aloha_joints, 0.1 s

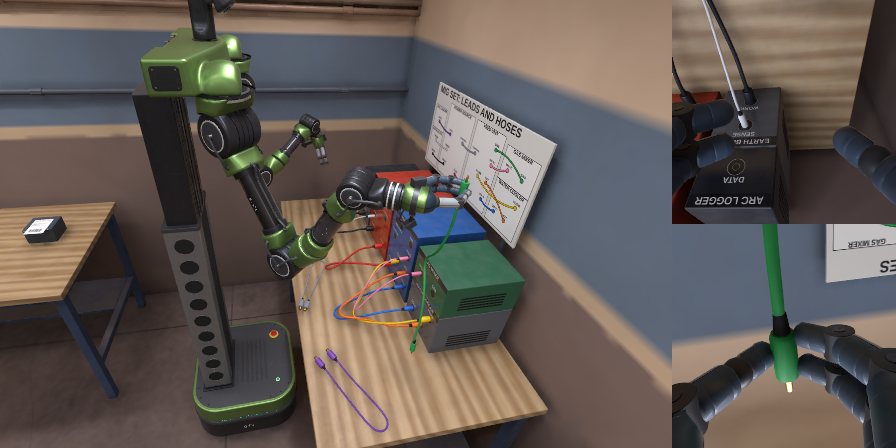R joints 45 24 129 15 -63 -97, 581 -528 691, 99 14 0, -14 99 0, 12, tips 0 -14 144, 12 14 145, -12 15 146. L joints 35 5 118 -14 -81 -133, 481 492 310, 34 -7 -94, 21 98 0, 60, tips 0 39 137, 12 -38 138, -12 -38 138. Torso joints 772. Base. Camera 145 -1143 1061, 20 80 -56, 98 -21 4
[0.617, 0.088, 2.063, -0.249, -1.417, -2.321, 0.48, 0.000, 0.039, 0.137, 0.012, -0.038, 0.138, -0.012, -0.038, 0.138, 0.789, 0.416, 2.245, 0.264, -1.104, -1.695, 0.09, 0.000, -0.014, 0.144, 0.012, 0.014, 0.145, -0.012, 0.015, 0.146, 0.772, 0.000, 0.000, 0.000]

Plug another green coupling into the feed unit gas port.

[0.617, 0.088, 2.063, -0.249, -1.417, -2.321, 0.47, 0.000, 0.038, 0.137, 0.012, -0.037, 0.138, -0.012, -0.037, 0.138, 0.811, 0.318, 2.200, 0.336, -0.985, -1.771, 0.00, 0.000, -0.005, 0.141, 0.012, 0.007, 0.143, -0.012, 0.007, 0.144, 0.772, 0.000, 0.000, 0.000]
